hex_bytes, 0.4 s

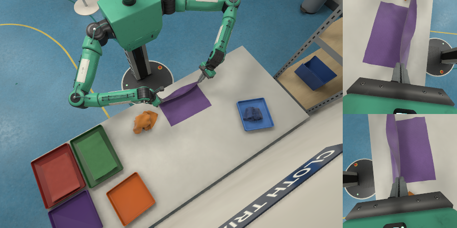R -84 1117 516, 42 88 22, 53 -4 -85, 2. L 183 1113 667, -39 89 -26, -52 2 85, 2. Base. Camera 2015, -1 94 35, 100 1 0

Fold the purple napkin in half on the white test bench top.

8039CB7DDA727FE948FFF81E61B7E45AA80F6B6FFF800800800
